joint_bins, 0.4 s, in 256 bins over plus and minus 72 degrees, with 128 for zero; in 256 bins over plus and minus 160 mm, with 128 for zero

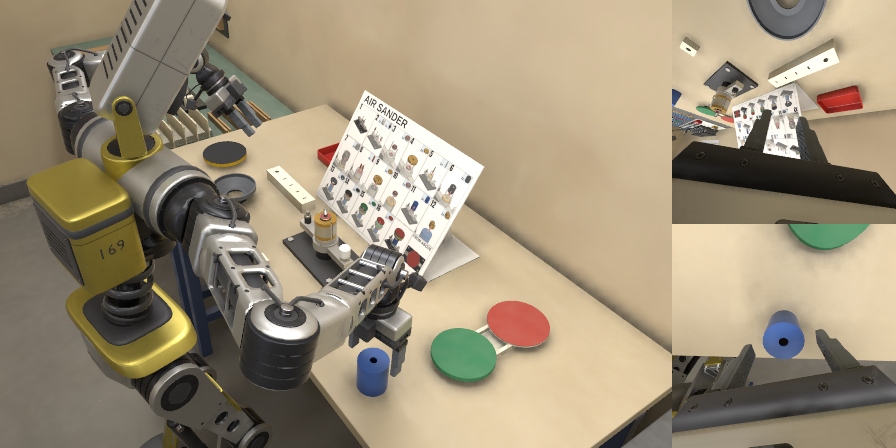R joints 67 115 -85 134 86 -72 16, 213 -424 85, -1 0 -100, 7 -100 0, 85. L joints 87 75 -82 117 104 -57 160, 440 209 202, 33 -55 -76, 86 51 0, 36. Torso joints 436. Base. Camera -330 -886 934, 55 57 -62, 72 -69 0

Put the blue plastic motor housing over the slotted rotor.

123 123 120 126 120 138 131 198 128 128 128 128 128 128 128 83 128 128 128 128
